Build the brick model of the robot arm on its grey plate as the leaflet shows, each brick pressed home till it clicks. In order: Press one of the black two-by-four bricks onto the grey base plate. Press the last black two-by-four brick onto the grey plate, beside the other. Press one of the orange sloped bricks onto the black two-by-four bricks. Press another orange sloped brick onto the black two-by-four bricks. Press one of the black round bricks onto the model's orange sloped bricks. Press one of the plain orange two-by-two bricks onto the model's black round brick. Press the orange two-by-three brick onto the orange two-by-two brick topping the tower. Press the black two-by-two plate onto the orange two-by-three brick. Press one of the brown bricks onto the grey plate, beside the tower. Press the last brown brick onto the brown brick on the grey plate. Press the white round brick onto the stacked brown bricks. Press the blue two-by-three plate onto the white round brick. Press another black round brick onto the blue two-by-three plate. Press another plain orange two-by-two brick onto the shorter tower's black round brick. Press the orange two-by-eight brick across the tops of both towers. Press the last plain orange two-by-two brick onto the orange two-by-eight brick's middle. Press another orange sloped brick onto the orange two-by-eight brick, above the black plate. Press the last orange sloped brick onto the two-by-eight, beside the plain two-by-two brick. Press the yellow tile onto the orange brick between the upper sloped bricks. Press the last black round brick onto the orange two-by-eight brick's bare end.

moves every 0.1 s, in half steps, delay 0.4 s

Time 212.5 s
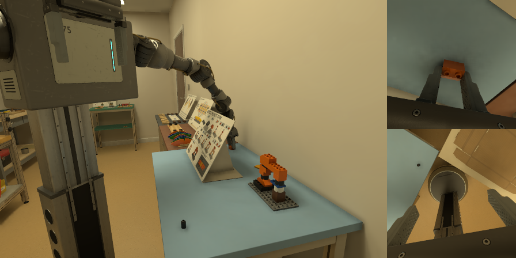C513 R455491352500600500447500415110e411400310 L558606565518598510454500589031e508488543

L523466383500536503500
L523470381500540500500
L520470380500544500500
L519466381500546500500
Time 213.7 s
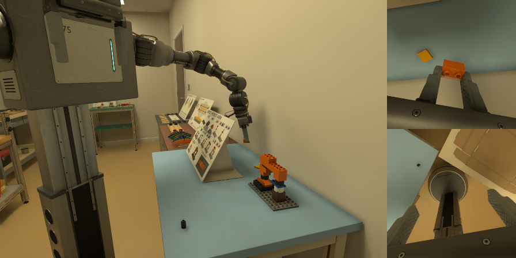C513 R455491352500600500447500415110e411400310 L567578508521598496519500598031e511477543

L502470378498554501500
L505476379500552500500
L506482381500550500500e550496415
L508484377500548500500e547492410
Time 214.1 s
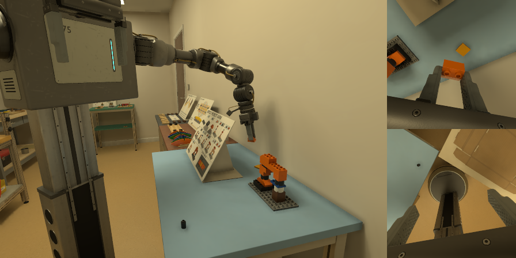C513 R455491352500600500447500415110e411400310 L568571488519598490550499586031e519476534

L508488377500546500500e544492403
L509490378500544500500
L509494385500536500500
L508502394499530498500
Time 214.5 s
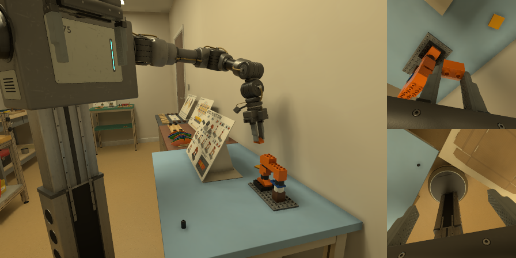C513 R455491352500600500447500415110e411400310 L568565464513598484578500562031e529476520

L506506422499522498500
L504510453500514500500
L502508482
hold
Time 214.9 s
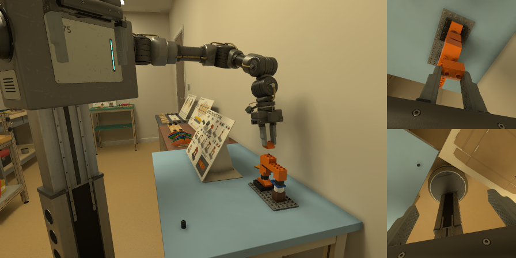C513 R455491352500600500447500415110e411400310 L571563436506598481595500532031e537475499

hold
hold
hold
hold
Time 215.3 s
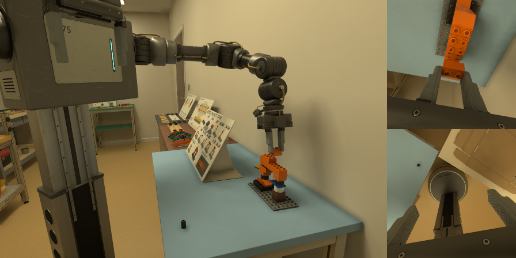C513 R455491352500600500447500415110e411400310 L572565425504598480598500521031e540476488

L500514497
L499528496500502500500
L499538496
L502536499
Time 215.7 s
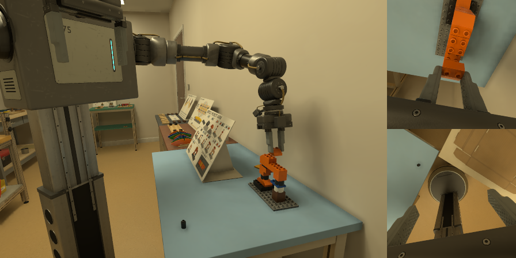C513 R455491352500600500447500415110e411400310 L572565425504598480598500521031e539476488

L501528502
L500516503
L498508504
L498504504
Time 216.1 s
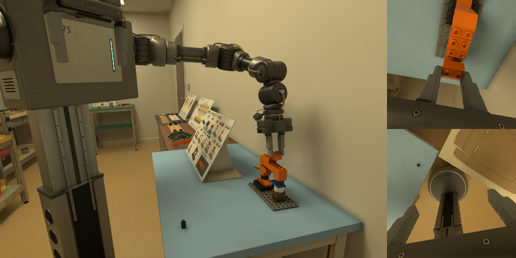C513 R455491352500600500447500415110e411400310 L572569424504598480598500520031e540478486

L500504503
L500506500
L500508500
L498510501
